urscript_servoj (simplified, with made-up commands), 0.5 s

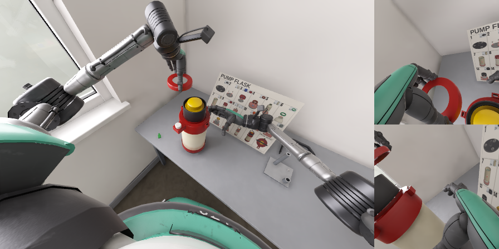R joints 51 19 -62 49 139 -60 -24, 505 41 876, -57 78 -26, 81 59 1, 96, tips 15 -36 106, 21 130 107, 4 130 108, -13 131 105, -31 125 83. L joints 66 50 -49 117 46 -98 64, 510 193 1072, 2 -4 -100, -97 -26 -1, 92, tips 15 9 124, 21 -97 127, 4 -98 125, -12 -95 121, -28 -96 106. Torso joints 297. Base. Head 19 48. Camera 105 26 1345, 58 22 -79, 32 -95 -2
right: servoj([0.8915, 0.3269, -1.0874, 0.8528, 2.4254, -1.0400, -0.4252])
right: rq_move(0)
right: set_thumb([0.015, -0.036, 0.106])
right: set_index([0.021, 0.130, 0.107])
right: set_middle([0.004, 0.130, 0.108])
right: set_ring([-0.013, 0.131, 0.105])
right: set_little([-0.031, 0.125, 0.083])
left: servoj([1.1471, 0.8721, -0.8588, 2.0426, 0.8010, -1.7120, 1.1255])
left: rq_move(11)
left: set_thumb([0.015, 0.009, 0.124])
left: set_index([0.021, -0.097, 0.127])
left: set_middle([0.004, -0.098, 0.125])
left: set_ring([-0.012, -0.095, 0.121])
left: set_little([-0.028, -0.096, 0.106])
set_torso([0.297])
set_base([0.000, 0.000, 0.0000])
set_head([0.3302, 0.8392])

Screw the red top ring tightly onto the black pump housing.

right: servoj([0.8923, 0.3243, -1.0883, 0.8494, 2.4242, -1.0393, -0.4256])
right: set_thumb([0.016, -0.036, 0.106])
left: servoj([1.3140, 0.7241, -1.1252, 2.1836, 0.8069, -1.9494, 1.6116])
left: rq_move(51)
left: set_thumb([0.016, -0.026, 0.127])
left: set_index([0.020, -0.083, 0.129])
left: set_middle([0.005, -0.086, 0.125])
left: set_ring([-0.012, -0.092, 0.122])
left: set_little([-0.028, -0.097, 0.106])
set_base([0.000, 0.000, 0.0001])
